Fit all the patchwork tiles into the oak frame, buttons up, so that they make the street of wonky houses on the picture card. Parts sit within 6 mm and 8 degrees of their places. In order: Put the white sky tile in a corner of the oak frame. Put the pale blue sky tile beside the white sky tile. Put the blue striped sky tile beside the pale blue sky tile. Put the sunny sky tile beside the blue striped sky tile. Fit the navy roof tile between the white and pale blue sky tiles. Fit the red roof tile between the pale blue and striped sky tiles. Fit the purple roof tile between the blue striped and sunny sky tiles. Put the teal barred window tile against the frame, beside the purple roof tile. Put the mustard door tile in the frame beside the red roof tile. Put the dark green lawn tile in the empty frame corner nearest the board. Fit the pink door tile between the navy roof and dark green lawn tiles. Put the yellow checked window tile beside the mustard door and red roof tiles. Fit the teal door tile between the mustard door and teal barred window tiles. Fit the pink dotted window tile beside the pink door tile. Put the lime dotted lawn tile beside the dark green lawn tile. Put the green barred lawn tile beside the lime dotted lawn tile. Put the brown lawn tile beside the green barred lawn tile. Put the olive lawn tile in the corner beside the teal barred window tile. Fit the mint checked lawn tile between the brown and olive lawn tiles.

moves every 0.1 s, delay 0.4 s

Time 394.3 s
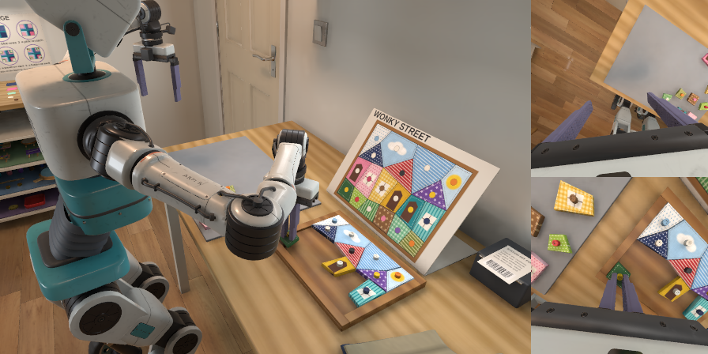C531 R514659438497600498590502456013e497592363 L412602550502600502590499457128e345564575

R499502501
hold
R499502500
R499502500
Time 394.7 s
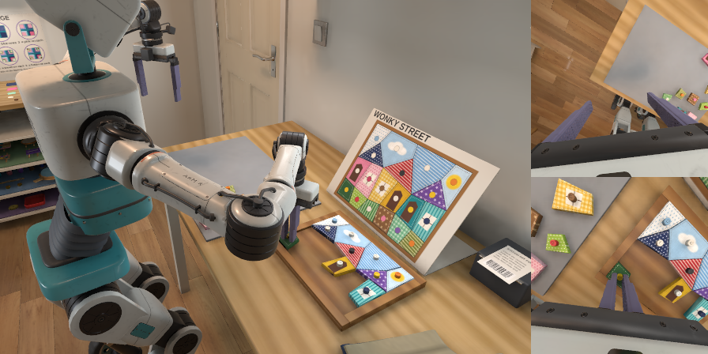C531 R514660437497600498590502456013e497592363 L412602550502600502590499457128e345564575

hold
R499501501
hold
R499501501
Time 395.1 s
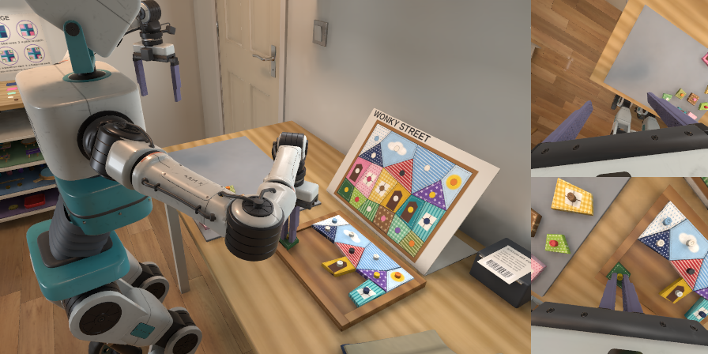C531 R514661438497600498590502456013e497592363 L412602550502600502590499457128e345564575

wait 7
R499500501500500500517
hold
hold
hold
hold
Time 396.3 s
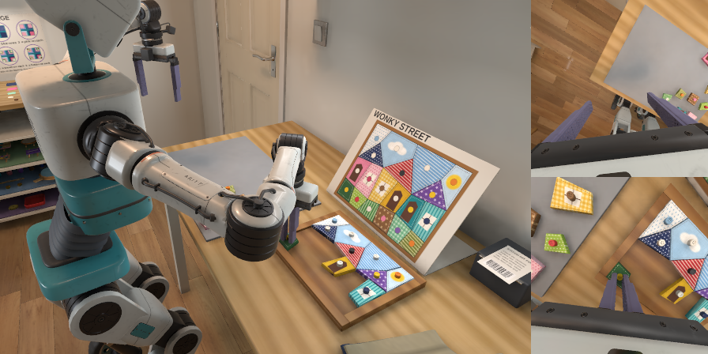C531 R514661438497600498590502456013e497592363 L412602550502600502590499457128e345564575

hold
hold
hold
hold
hold
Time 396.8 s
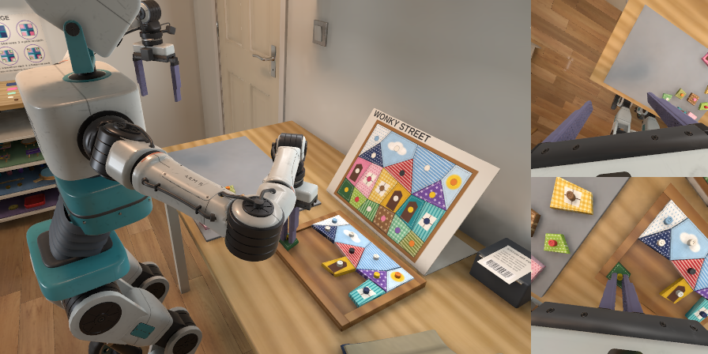C531 R514661438497600498590501456025e497592363 L412602550502600502590499457128e345564575

R501494500
R501488500
R501486502
R501487506500501500500
R501490515500502500500
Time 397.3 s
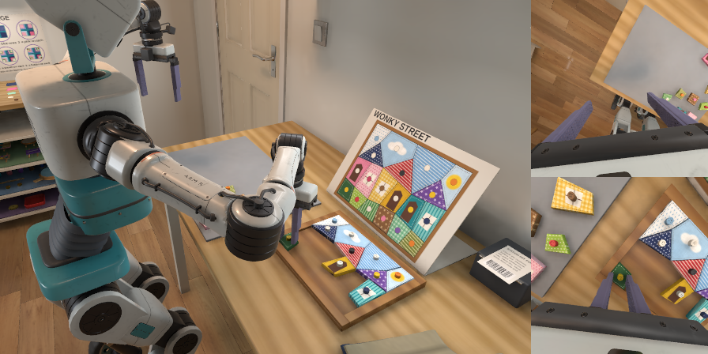C531 R514660438497600498590502456030e497592363 L412602550502600502590499457128e345564575

R500494523500502501500
R500497532500503500500
R500500540500503500500
R500501545500503500500e515506543
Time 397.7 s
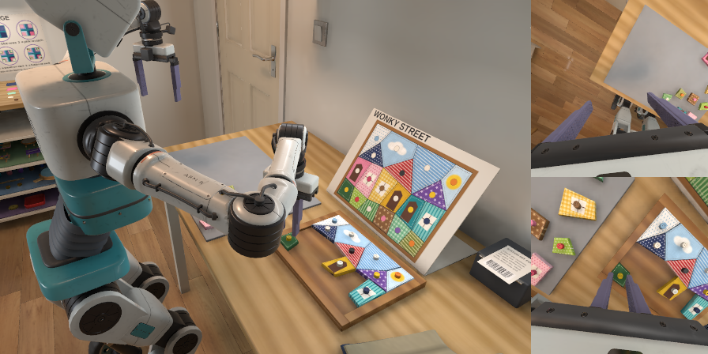C531 R514655440497600498589502455030e497592364 L412602550502600502590499457128e345564575

R500501548500503500500
R500501550500503499500
R500501551500503499500
R500500551501503499500
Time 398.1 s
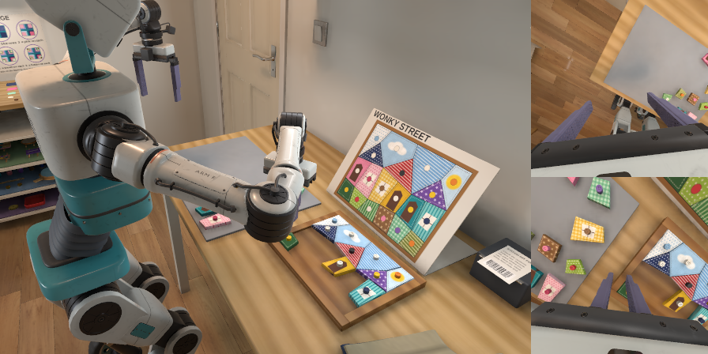C531 R514654458496600498587502451030e505595382 L412602550502600502590499457128e345564575

R501500549501503500500
R501499549501503500500
R501499550501503499500
R501499551501503499500
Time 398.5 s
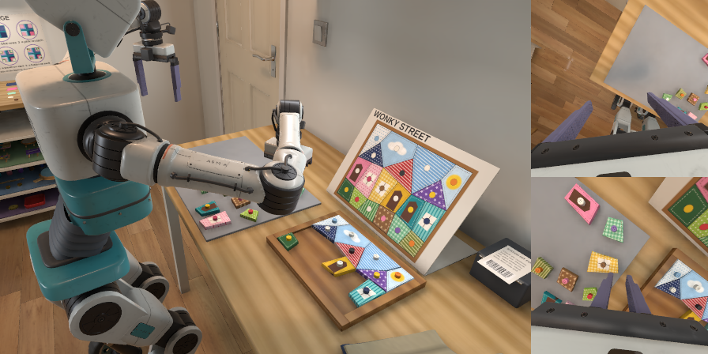C531 R514655477497600498585502447030e508597399 L412602550502600502590499457128e345564575

R501500549501503499500
R501500543501503499500
R501501535501503499500
R501502526501503499500
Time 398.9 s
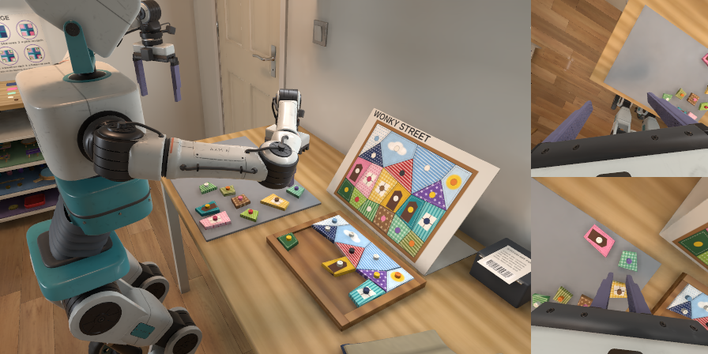C531 R514654499496600498582502443030e506596421 L412602550502600502590499457128e345564575

R501504518501502499500
R500508511501502499500
R500511506
R500514502
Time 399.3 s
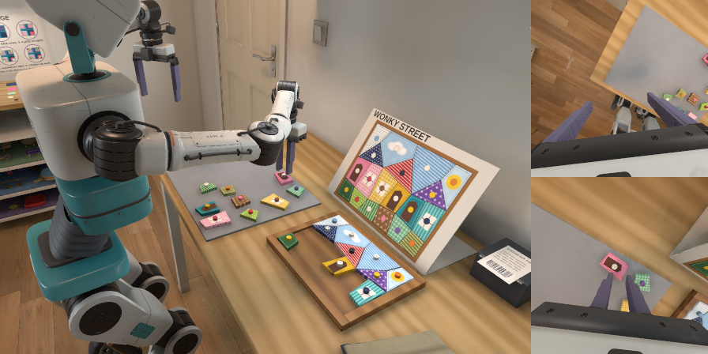C531 R514655518496600498579502439030e498593443 L412602550502600502590499457128e345564575

R501514500
R501511500
R501507500
hold
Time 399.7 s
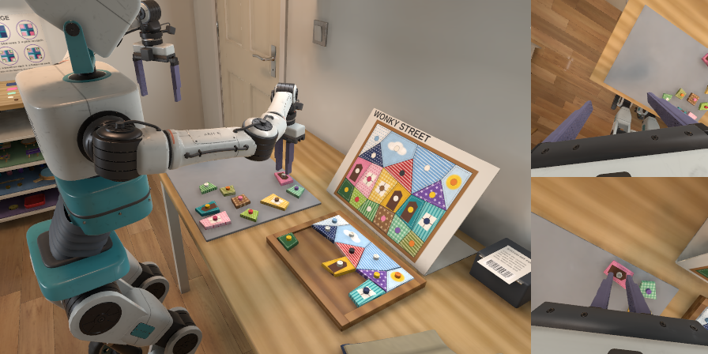C531 R514658521497600499578502437030e496594446 L412602550502600502590499457128e345564575

R500501500
hold
hold
R500500500500500500470
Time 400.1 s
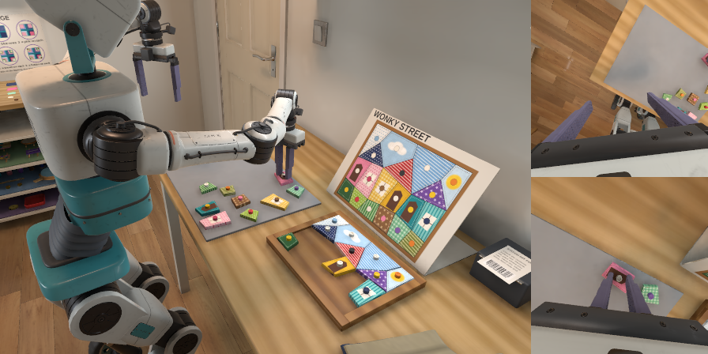C531 R515662521497600499578502437030e495596446 L412602550502600502590499457128e345564575

hold
hold
hold
hold
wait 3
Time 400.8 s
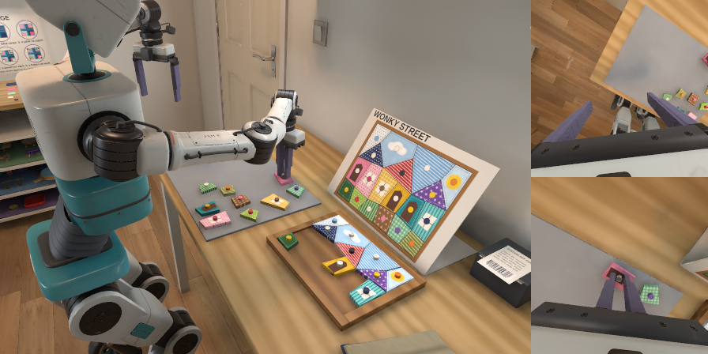C531 R515662521497600499578502437013e495596446 L412602550502600502590499457128e345564575

R500494500
R500486500
R501481499500499500500
R501481497500496501500
R501485492500492501500
R502490486500488500500
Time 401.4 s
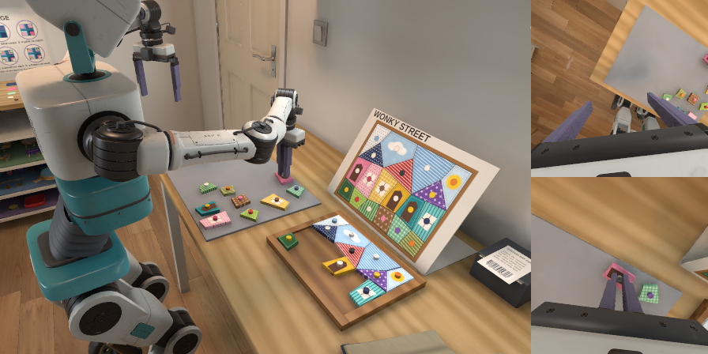C531 R515661521497600499578502437013e495595446 L412602550502600502590499457128e345564575

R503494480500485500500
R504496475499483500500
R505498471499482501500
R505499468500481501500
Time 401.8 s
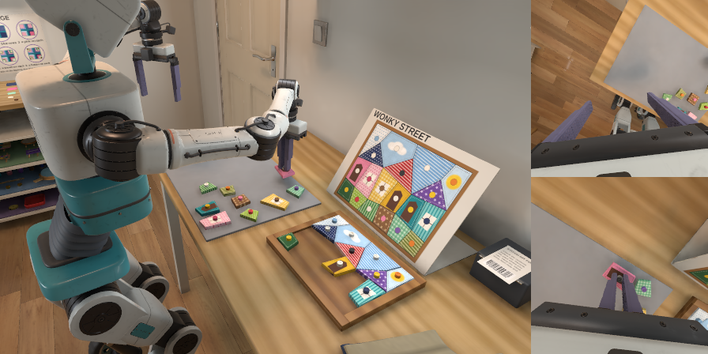C531 R515653517497600499585502447013e498592442 L412602550502600502590499457128e345564575

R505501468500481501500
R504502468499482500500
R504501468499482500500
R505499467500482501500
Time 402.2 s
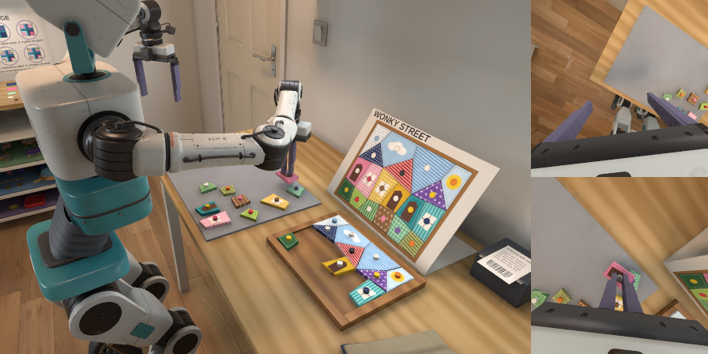C531 R516652507497600498595502468012e503592433 L412602550502600502590499457128e345564575

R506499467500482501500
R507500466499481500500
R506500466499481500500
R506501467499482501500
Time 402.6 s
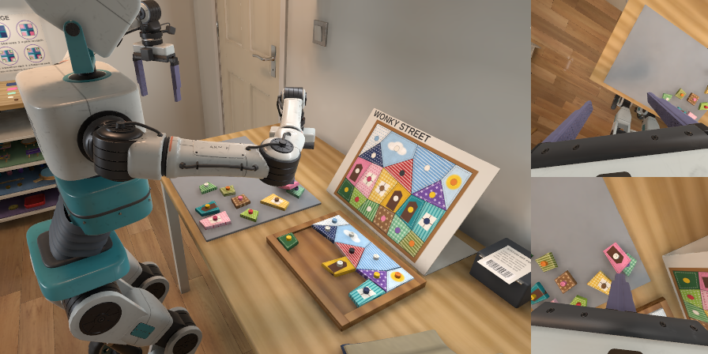C531 R518652492498600498600501496000e507593418 L412602550502600502590499457128e345564575

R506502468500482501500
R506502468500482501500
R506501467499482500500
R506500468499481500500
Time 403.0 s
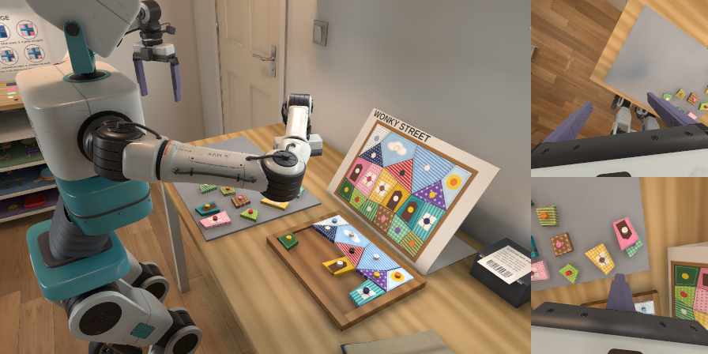C531 R520652476499600497597501525000e508593404 L412602550502600502590499457128e345564575

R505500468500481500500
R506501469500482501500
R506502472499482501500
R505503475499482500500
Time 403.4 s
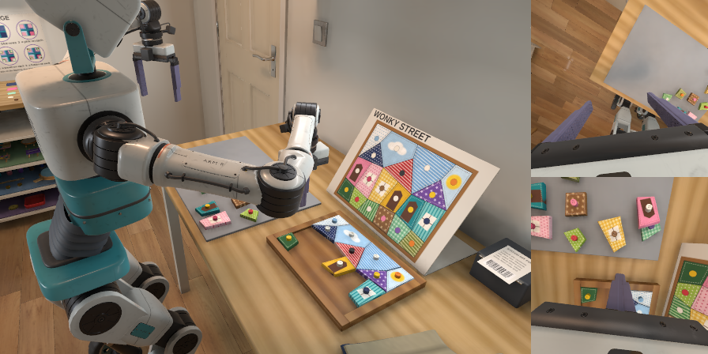C531 R523653461500600497586502551000e507592390 L412602550502600502590499457128e345564575

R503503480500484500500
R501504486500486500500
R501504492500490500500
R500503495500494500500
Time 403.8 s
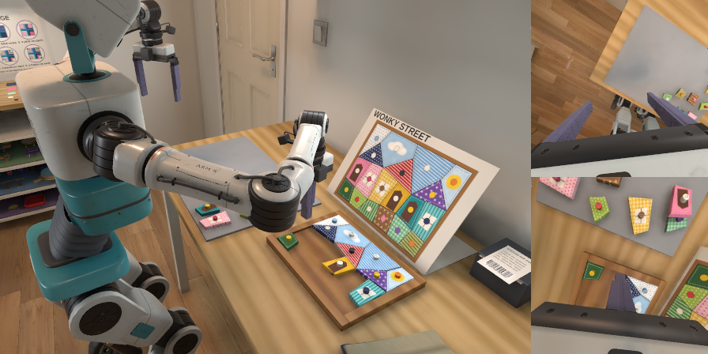C531 R526653446501600497566502575000e504591376 L412602550502600502590499457128e345564575

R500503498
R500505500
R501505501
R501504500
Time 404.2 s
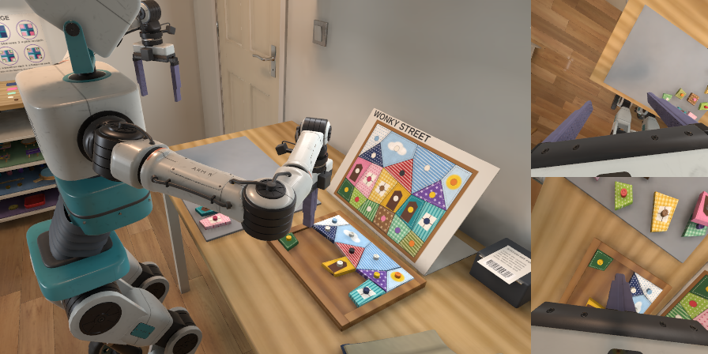C531 R526655441501600497553502585000e502590372 L412602550502600502590499457128e345564575

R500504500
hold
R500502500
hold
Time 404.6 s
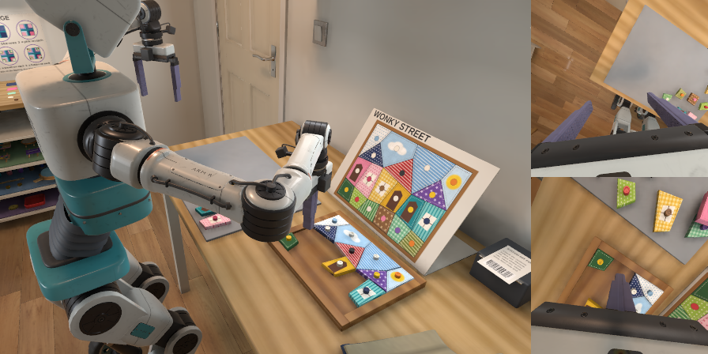C531 R527657441501600497553502585000e502591372 L412602550502600502590499457128e345564575

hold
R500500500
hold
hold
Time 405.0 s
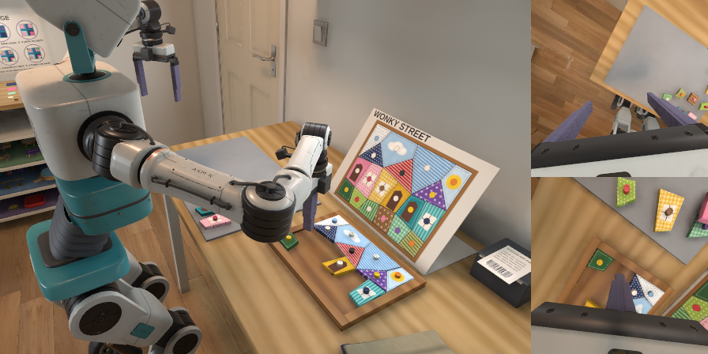C531 R527658441501600497553502585000e502591372 L412602550502600502590499457128e345564575

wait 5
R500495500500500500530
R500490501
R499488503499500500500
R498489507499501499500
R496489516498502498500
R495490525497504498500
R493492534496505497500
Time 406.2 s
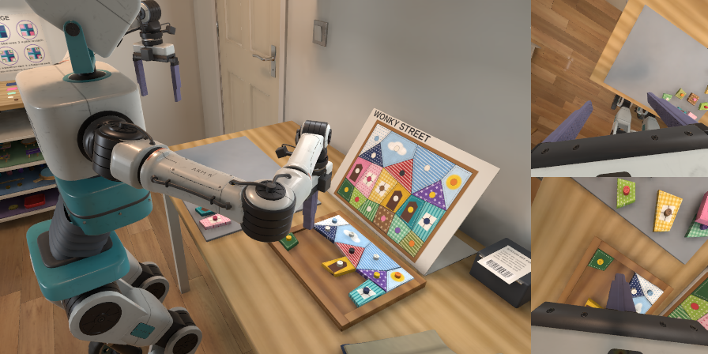C531 R527655442501600497553502585006e502590373 L412602550502600502590499457128e345564575

R492494540495506495500
R490496545495507494500
R489499547495507494500
R488501547494507494500e503490558
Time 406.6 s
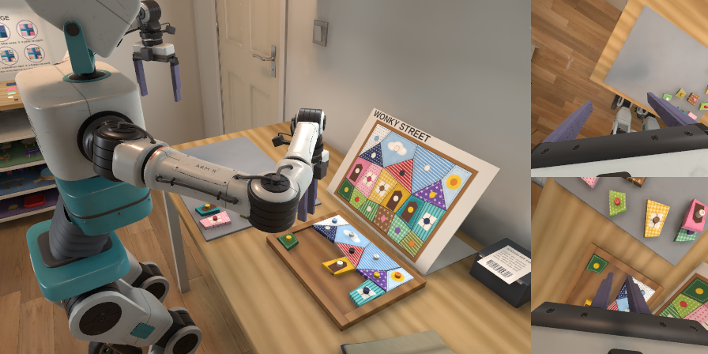C531 R525651448503600494556503583030e505590379 L412602550502600502590499457128e345564575

R489500547495507494500e499481558
R490498547495507494500e493481559
R491498547495507495500
R493499547496507495500
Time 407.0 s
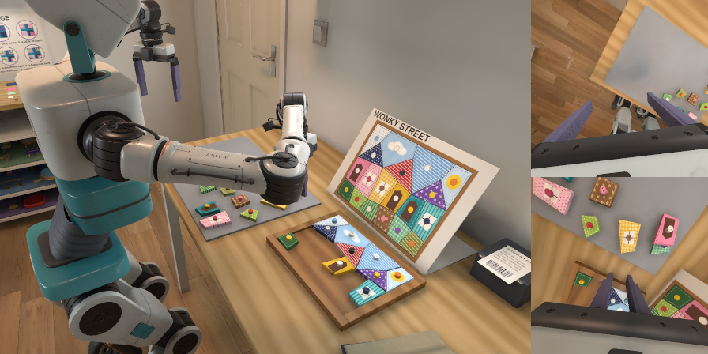C531 R521649467510598486564505577030e509591402 L412602550502600502590499457128e345564575

R494500545496506495500
R495500536497505495500
R495500527498503496500
R496500516499502498500
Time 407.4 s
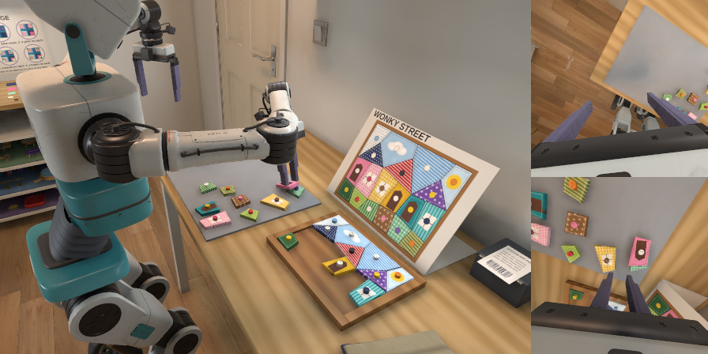C531 R515649491516595474574506567030e503584435 L412602550502600502590499457128e345564575

R498502508500501498500
R501506502500500499500
R502510499
R503513496
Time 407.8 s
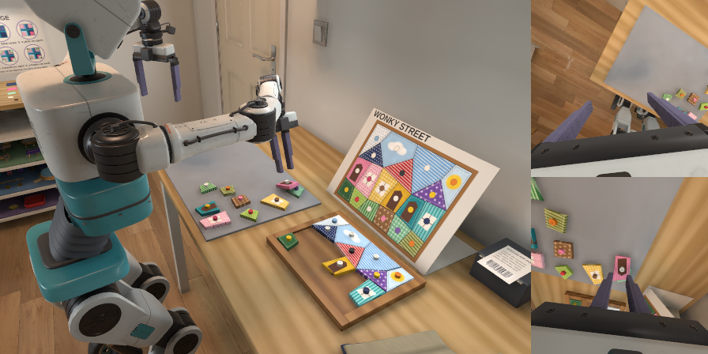C531 R513649505519593468579505562030e494583450 L412602550502600502590499457128e345564575

R503513495
R502511496
R502508497
R501505498
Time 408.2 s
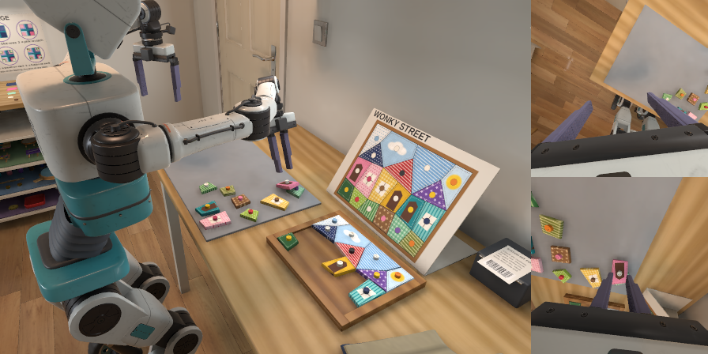C531 R513652506520592467579504561030e493585452 L412602550502600502590499457128e345564575

R500503499
hold
hold
hold
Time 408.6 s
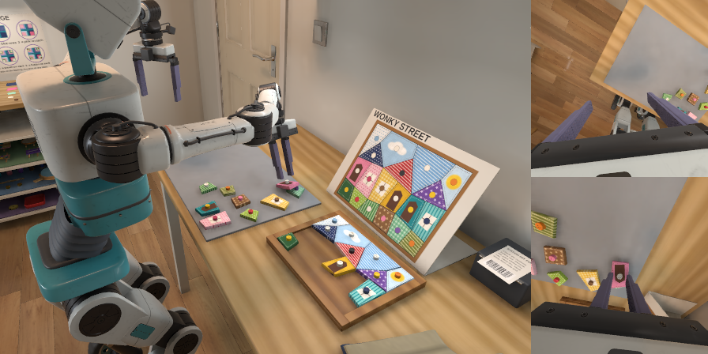C531 R514656505520592467579504561030e494587451 L412602550502600502590499457128e345564575

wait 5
R501502499
R501504499
R501505498
R501506498
R501506498
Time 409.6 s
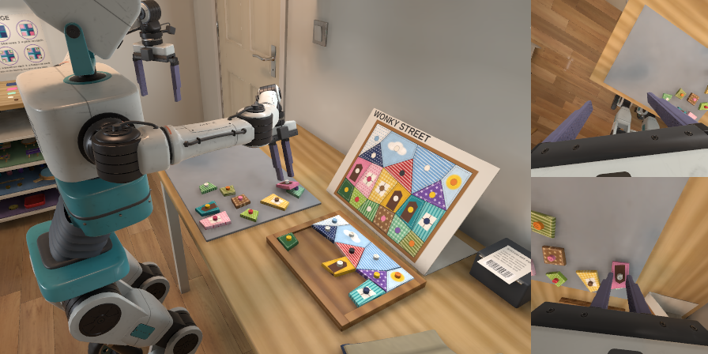C531 R514657504520592467579504561030e494587450 L412602550502600502590499457128e345564575

R501505498
R501504499
R501503499
R501502499
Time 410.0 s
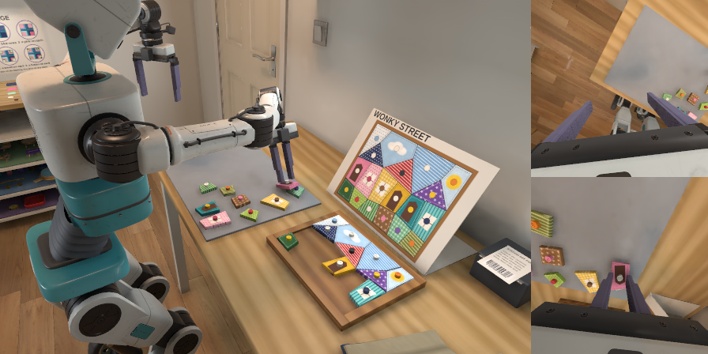C531 R515659504520592467579504561030e494588450 L412602550502600502590499457128e345564575

hold
hold
R501501499500500500470
hold
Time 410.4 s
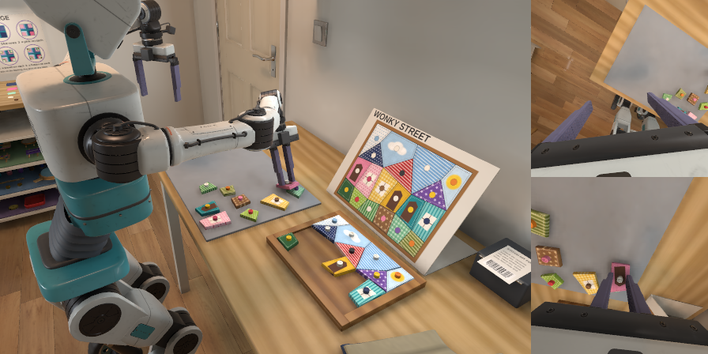C531 R515661503520592468579504561030e494589449 L412602550502600502590499457128e345564575

hold
R500501500
hold
hold
hold
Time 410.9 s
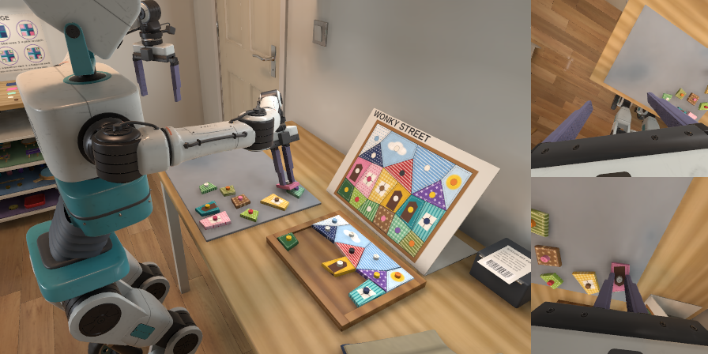C531 R515661503521592468579504561014e495589449 L412602550502600502590499457128e345564575

hold
R500497500
R500493501
R499488501500499500500
R499486500500497501500
R500486499501495502500
R501488498501492503500
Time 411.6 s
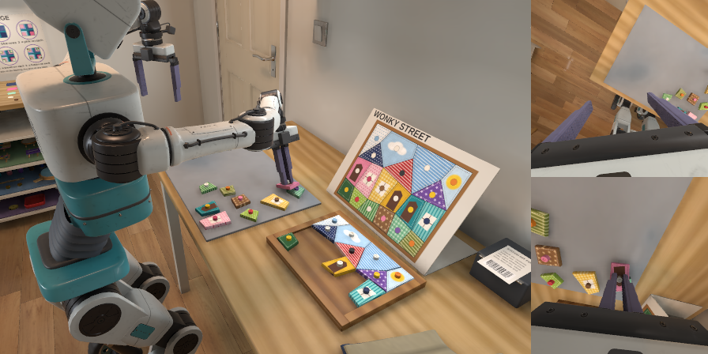C531 R515660503520592468579504561013e495589449 L412602550502600502590499457128e345564575

R501492494501489503500
R502495490501487504500
R503498484501486504500
R503501480501485505500
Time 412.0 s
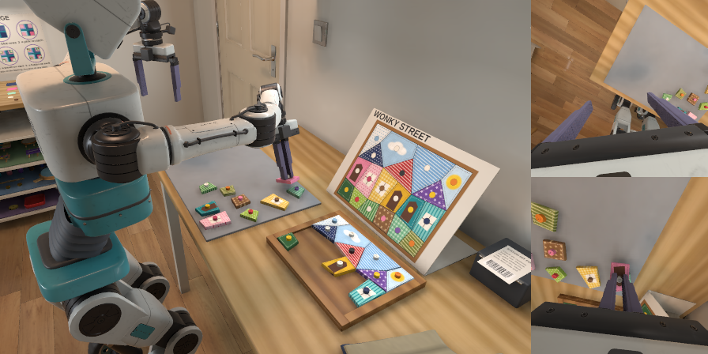C531 R515654503521593470575505566013e497585446 L412602550502600502590499457128e345564575

R504502475501485505500
R505501471501486505500
R505499471501486505500
R505497471501486505500
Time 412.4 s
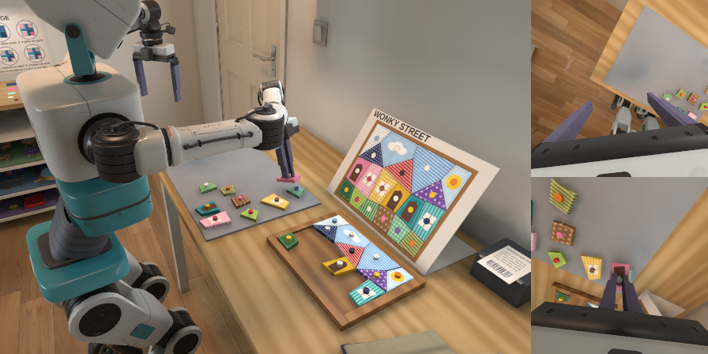C531 R516652498521594475562507578013e501584439 L412602550502600502590499457128e345564575

R506497472501486504500
R506499471501485504500
R506500470500485505500
R506500470500486505500
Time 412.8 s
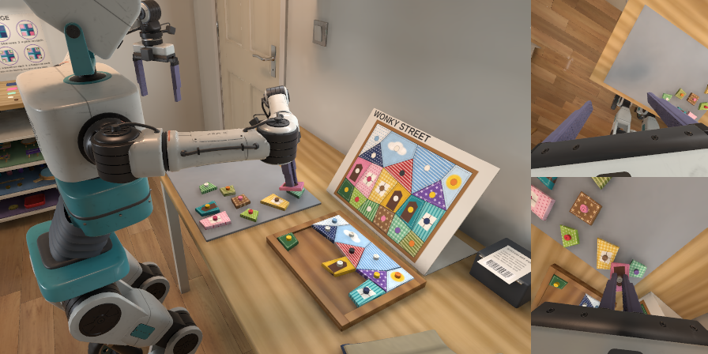C531 R518652486520596482542509590013e507584422 L412602550502600502590499457128e345564575

R506500471501486504500
R505501471501485504500
R504501470501485505500
R504501469501486505500
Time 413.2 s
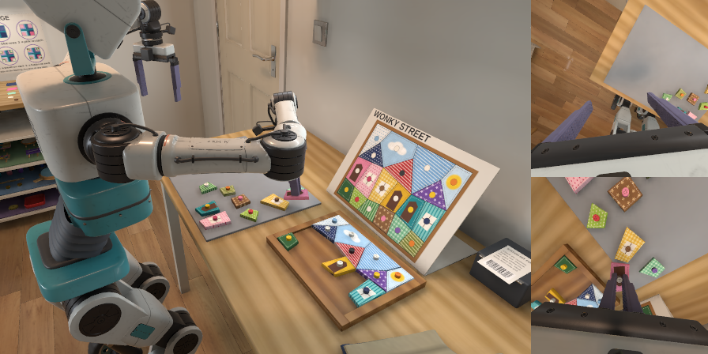C531 R522651472517598487520509598013e509584406 L412602550502600502590499457128e345564575

R504502469501486504500
R504503471501486504500
R504503474501486505500
R504503477501486504500
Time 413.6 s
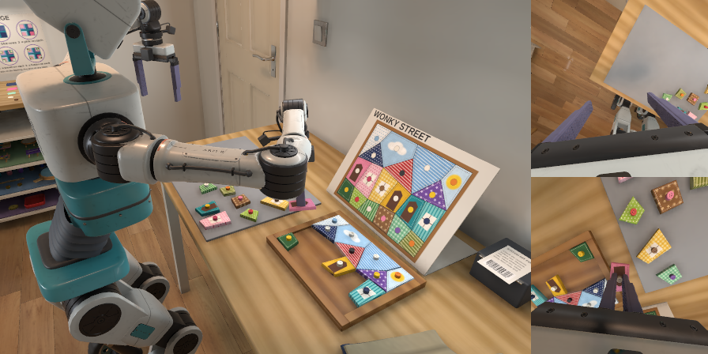C531 R525652457512599493494508600013e507584387 L412602550502600502590499457128e345564575

R503504482500488503500
R502505487500490503500
R502505492500493502500
R501505496500496501500
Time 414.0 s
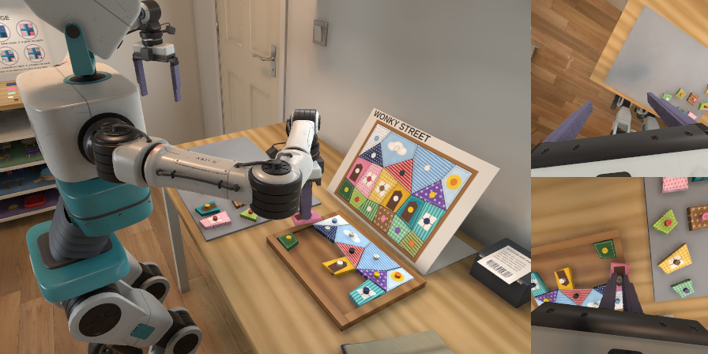C531 R527653446507600497475505597013e505584377 L412602550502600502590499457128e345564575

R500505498
R500505499
R500504500
R500503500
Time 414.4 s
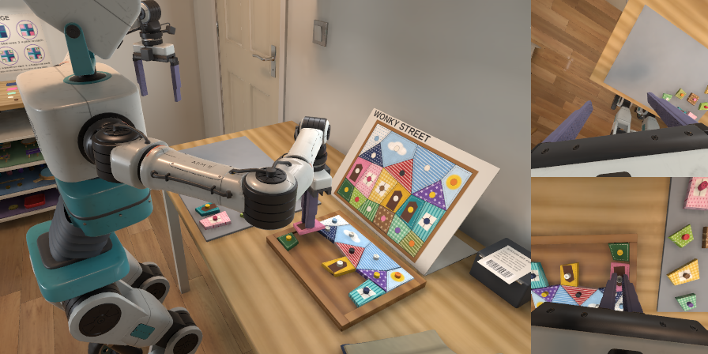C531 R528654440503600499460503592013e503585372 L412602550502600502590499457128e345564575

R500503501
R500504501
R500503500
R500502500501500500500
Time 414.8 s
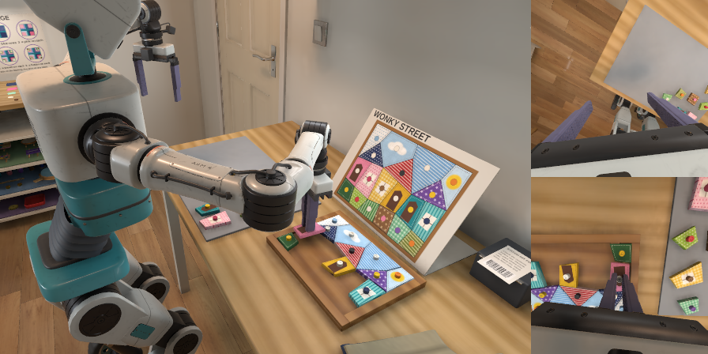C531 R528657439503600498459503591013e503585372 L412602550502600502590499457128e345564575

hold
R500500500
hold
hold
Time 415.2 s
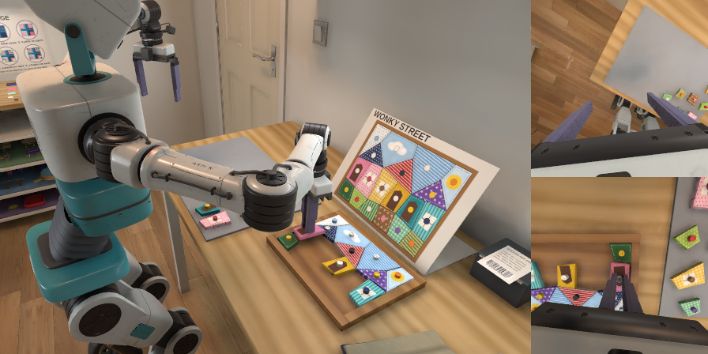C531 R528658439503600498459503591013e502586372 L412602550502600502590499457128e345564575

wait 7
R500501500
R500502500
R499502500
R499502500
R500503500
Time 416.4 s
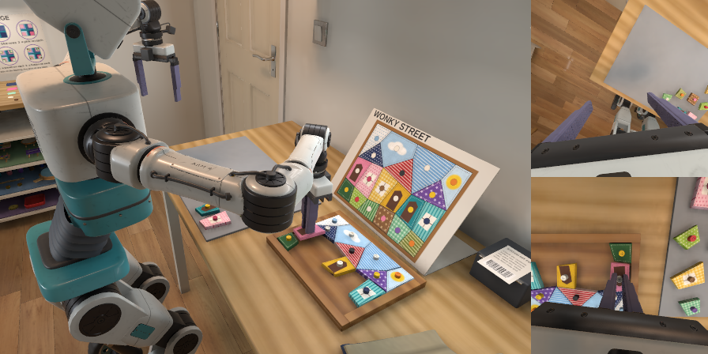C531 R528658439503600499459502591013e502586372 L412602550502600502590499457128e345564575

R500503500
R500503500
R500503500
R500502501
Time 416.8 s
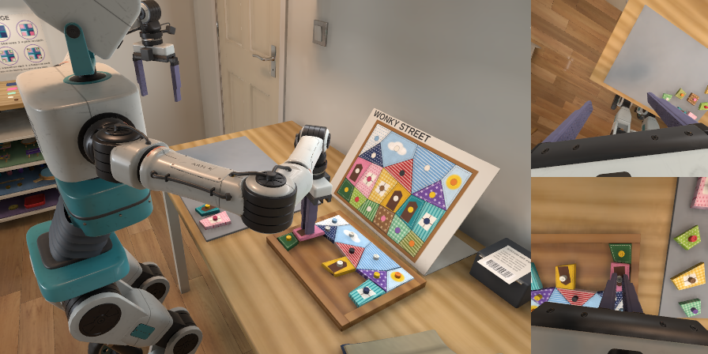C531 R528659439503600499459502591013e502586372 L412602550502600502590499457128e345564575

R500502501
R499501501
R499500501
R499500502
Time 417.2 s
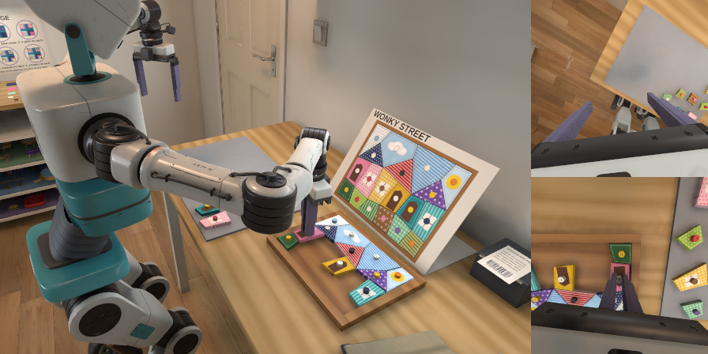C531 R528661439503600499459502591013e502587372 L412602550502600502590499457128e345564575

R499501502
R500501502
R500501502
hold
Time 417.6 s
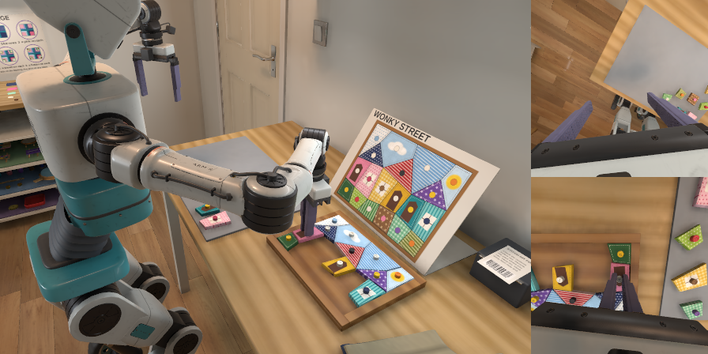C531 R528661440503600499459502591013e503587372 L412602550502600502590499457128e345564575

hold
R500501501
R500502501
hold
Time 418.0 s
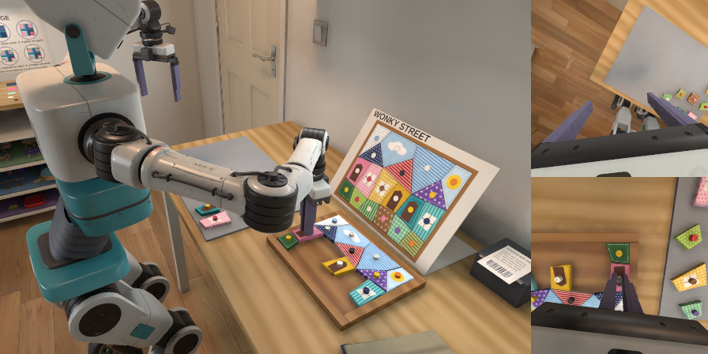C531 R528661441503600499459502591013e503587373 L412602550502600502590499457128e345564575

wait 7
R499500500500500500517
hold
hold
hold
hold
R501500500
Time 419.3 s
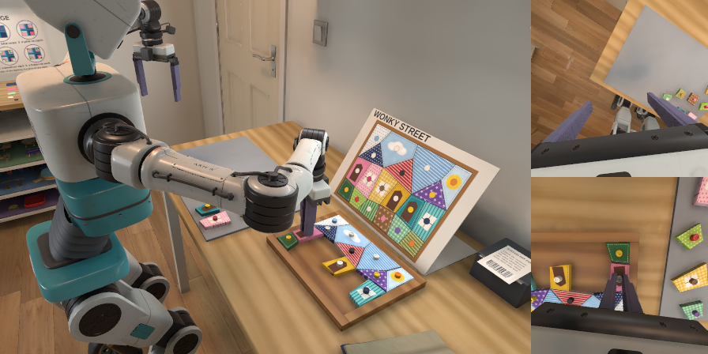C531 R528662441503600499459502591013e503587373 L412602550502600502590499457128e345564575

hold
R500500500
hold
hold
